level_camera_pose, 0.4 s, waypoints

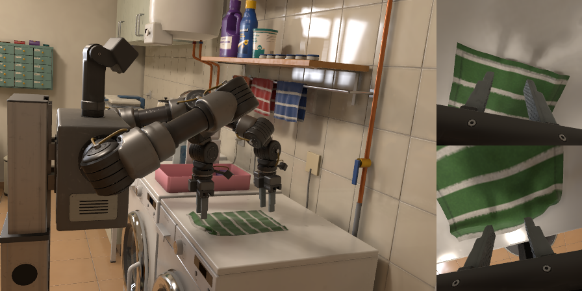R -15 478 1353, 4 100 3, 30 1 -95, 44. L 216 475 1467, 10 99 2, 45 -3 -89, 46. Base. Camera 1375, 2 18 98, 100 -8 0
R496619588504600503530501405044 L554619617510599502545497411046 B500500500

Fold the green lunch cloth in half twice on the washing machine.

R495628589503600501536500407044 L556627616510599504537500407046
